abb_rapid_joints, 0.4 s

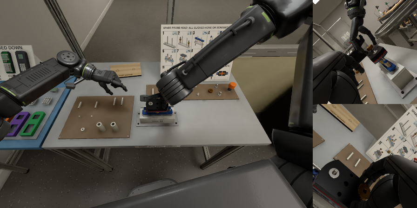R joints 131 27 -136 137 62 -64 125, 418 -114 137, -2 0 -100, 98 -20 -2, 33, tips 13 16 104, 20 62 105, 5 62 106, -8 34 54, -18 33 47. L joints 78 34 -85 71 144 -74 -87, 518 62 133, -15 -40 -90, 32 84 -43, 46, tips 12 1 103, 13 -79 103, 5 -36 62, -8 -33 55, -18 -32 50. Torso joints 740. Base. Head -13 53. Camera 126 -15 535, 58 -14 -80, -23 -97 0
T_ROB_R: MoveAbsJ [131.3,26.6,-136.2,137.5,61.8,-64.3,125.4], vmax, fine, tool0;
T_ROB_R: g_MoveTo 33.1;
T_ROB_R: Set_thumb [13.1,16.2,104.5];
T_ROB_R: Set_index [19.9,61.7,105.0];
T_ROB_R: Set_middle [4.7,62.1,105.6];
T_ROB_R: Set_ring [-8.3,34.1,53.7];
T_ROB_R: Set_little [-17.9,33.3,47.4];
T_ROB_L: MoveAbsJ [78.3,34.4,-85.2,71.2,144.0,-73.5,-87.0], vmax, fine, tool0;
T_ROB_L: g_MoveTo 45.8;
T_ROB_L: Set_thumb [12.2,0.5,102.7];
T_ROB_L: Set_index [13.0,-79.5,103.3];
T_ROB_L: Set_middle [5.5,-36.1,61.9];
T_ROB_L: Set_ring [-8.4,-33.3,55.0];
T_ROB_L: Set_little [-18.0,-32.4,49.7];
Set_torso [740.0];
Set_base [0.0,0.0,0.0];
Set_head [-13.1,53.3];

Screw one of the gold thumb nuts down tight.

T_ROB_R: MoveAbsJ [122.3,53.2,-130.7,134.2,66.6,-37.6,45.8], vmax, fine, tool0;
T_ROB_R: Set_thumb [13.2,16.1,104.5];
T_ROB_R: Set_index [19.9,62.0,105.0];
T_ROB_R: Set_ring [-8.3,34.4,54.9];
T_ROB_R: Set_little [-17.8,33.3,48.6];
T_ROB_L: MoveAbsJ [78.4,34.4,-85.2,71.1,144.1,-73.6,-87.0], vmax, fine, tool0;
T_ROB_L: g_MoveTo 45.6;
T_ROB_L: Set_thumb [12.0,0.7,102.5];
T_ROB_L: Set_index [13.1,-78.9,103.3];
T_ROB_L: Set_middle [5.5,-36.2,62.0];
T_ROB_L: Set_ring [-8.4,-33.4,54.4];
T_ROB_L: Set_little [-17.7,-32.3,49.7];
Set_head [-13.0,53.3];
